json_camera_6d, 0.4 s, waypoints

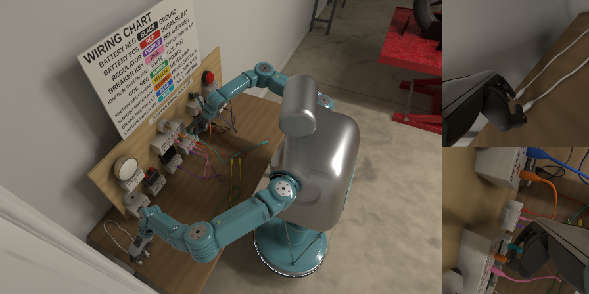R -157 -64 1215, -79 62 3, 26 29 92, 2, tips 18 34 106, 19 57 108, 6 45 63. L -322 447 1071, 11 64 76, 61 -65 46, 10, tips 18 -29 106, 18 -65 108, 6 -44 74. Base. Camera 1927, -6 -62 -78
{"right": {"position": [-0.157, -0.064, 1.215], "rotation": [-0.561, -0.734, 0.382, 0.256, 0.285, 0.924], "gripper": 0.002, "thumb": [0.018, 0.034, 0.106], "index": [0.019, 0.057, 0.108], "middle": [0.006, 0.045, 0.063]}, "left": {"position": [-0.322, 0.447, 1.071], "rotation": [-0.788, -0.411, 0.459, 0.607, -0.647, 0.462], "gripper": 0.010, "thumb": [0.018, -0.029, 0.106], "index": [0.018, -0.065, 0.108], "middle": [0.006, -0.044, 0.074]}, "base": [0.000, 0.000, 0.000]}

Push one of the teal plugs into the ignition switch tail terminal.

{"right": {"position": [-0.157, -0.064, 1.215], "rotation": [-0.559, -0.736, 0.381, 0.254, 0.286, 0.924], "gripper": 0.000, "thumb": [0.018, 0.038, 0.105], "index": [0.019, 0.053, 0.106], "middle": [0.006, 0.045, 0.065]}, "left": {"position": [-0.322, 0.447, 1.071], "rotation": [-0.788, -0.411, 0.458, 0.607, -0.647, 0.462], "gripper": 0.010, "thumb": [0.018, -0.029, 0.106], "index": [0.018, -0.064, 0.107], "middle": [0.006, -0.044, 0.074]}, "base": [0.000, 0.000, 0.000]}
